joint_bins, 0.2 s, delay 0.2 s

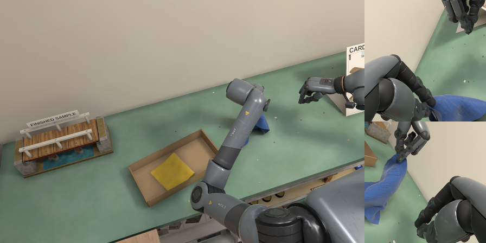R joints 24 107 -38 136 73 -12 21, 519 -220 164, 27 21 -94, 72 60 34, 0, tips 15 41 123, 24 49 124, 6 45 63, -14 43 56. L joints 43 23 -30 111 48 -82 6, 570 -31 179, 8 -11 -99, -57 81 -13, 0, tips 11 -41 123, 24 -49 124, 6 -45 63, -14 -43 56. Torso joints 655. Camera -50 464 1027, 60 -19 -77, -38 -92 -7

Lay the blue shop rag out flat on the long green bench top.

128 128 128 128 128 128 128 0 128 128 128 128 128 128 128 128 128 128 128 128 134 122 124 95 132 144 111 0 128 128 128 128 128 128 128 128 128 128 128 128 128
